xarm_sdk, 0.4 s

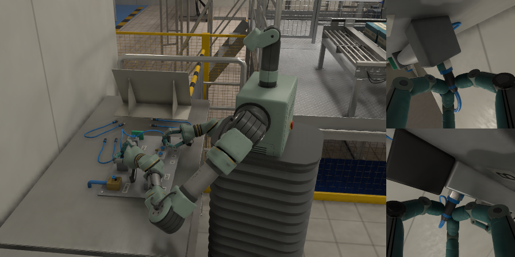R 496 -109 72, 85 50 -18, -49 87 9, 10, tips 0 -18 133, 6 8 131, -7 8 131. L 596 91 92, 86 -48 -19, 45 88 -15, 8, tips 0 15 132, 4 -9 131, -8 -9 130. Base. Camera -172 1264 912, 31 -83 -46, -93 -36 0
right.set_servo_cartesian([495.8, -108.6, 72.5, 154.3, 78.4, -175.9])
right.set_gripper_position(59)
right.move_thumb(0.0, -18.3, 132.7)
right.move_index(5.7, 7.7, 131.3)
right.move_middle(-7.3, 8.0, 130.8)
left.set_servo_cartesian([595.7, 90.6, 92.4, -142.0, 76.0, -170.2])
left.set_gripper_position(50)
left.move_thumb(0.0, 14.8, 132.3)
left.move_index(4.3, -9.1, 130.8)
left.move_middle(-7.8, -8.8, 130.4)
base.move(0.0, 0.0, 0.0)

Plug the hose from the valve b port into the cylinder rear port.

right.set_servo_cartesian([496.6, -108.5, 71.9, 154.7, 78.4, -175.6])
right.set_gripper_position(137)
right.move_thumb(0.0, -22.5, 132.0)
right.move_index(14.2, 11.1, 131.2)
right.move_middle(-15.9, 10.7, 131.5)
left.set_servo_cartesian([596.8, 90.5, 90.9, -141.5, 75.8, -169.8])
left.set_gripper_position(165)
left.move_thumb(0.0, 19.8, 133.3)
left.move_index(19.7, -10.4, 132.6)
left.move_middle(-19.6, -10.3, 133.2)
base.move(0.0, -0.1, 0.0)
